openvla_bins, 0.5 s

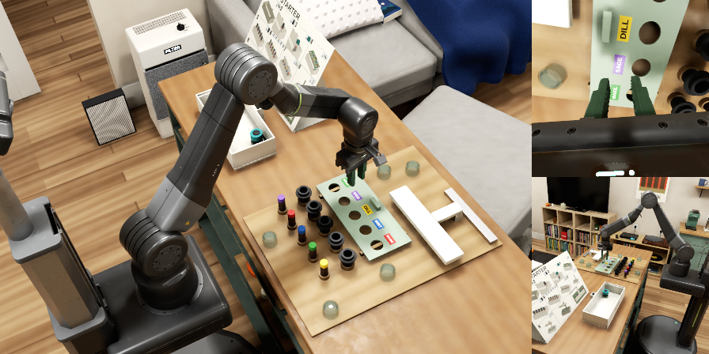R 243 2 1745, 8 66 75, -78 51 -37, 26. Base. Camera 1432, -8 -66 -75

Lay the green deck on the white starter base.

165 158 114 131 158 161 61 128 128 128
